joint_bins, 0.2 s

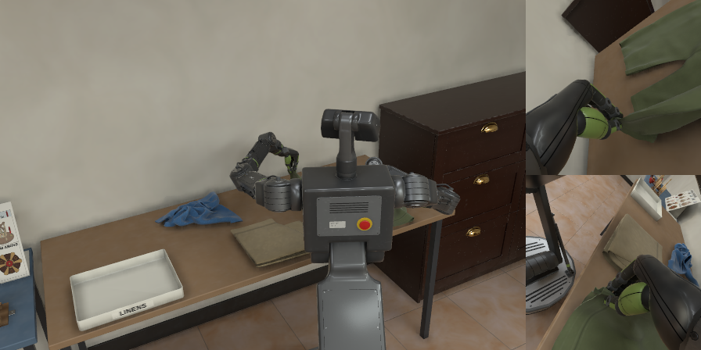R joints 50 36 -54 120 -89 85 137, 312 -54 99, 0 0 -100, -43 90 0, 0, tips 15 37 125, 22 52 126, 3 51 126, -13 47 122, -28 49 109. L joints 74 31 -61 56 90 -62 -35, 664 178 137, 7 -8 -99, -63 77 -10, 0, tips 14 -38 125, 22 -50 126, 5 -51 126, -13 -47 122, -28 -49 109. Torso joints 378. Base. Camera -1391 150 1166, 89 7 -45, 5 -100 -6

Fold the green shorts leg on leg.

132 136 136 126 140 134 122 0 128 128 128 128 128 128 128 128 128 128 128 128 128 128 128 134 121 129 129 121 134 145 0 128 128 128 128 128 128 128 128 128 128 128 128 128 128 128 128 128 128 128
